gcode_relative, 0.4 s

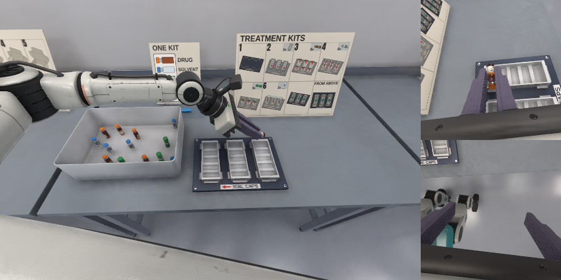R 290 -329 322, 0 0 -100, 0 -100 0, 128. L 500 -71 95, 18 -73 -66, -97 -25 0, 14. Base. Head 10 52. Camera 144 13 488, 60 11 -79, 17 -98 0

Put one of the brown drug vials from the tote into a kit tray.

T2 G91 G1 X4.6 Y-19.0 Z-25.8 A-4.5 B-1.2 C-2.4 S6.6
